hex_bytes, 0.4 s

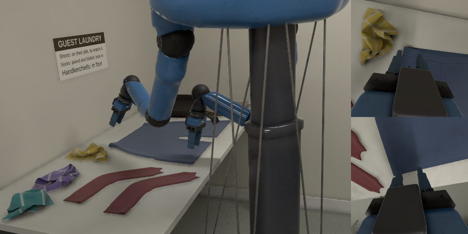R 36 534 1486, -19 98 3, 47 6 88, 42. L -326 472 1709, -47 85 23, 43 0 90, 41. Base. Camera 601, -2 27 96, 100 8 0

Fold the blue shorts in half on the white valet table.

7C36338B780075079E8ED6D87E1A9186A5F374A8FD800800800
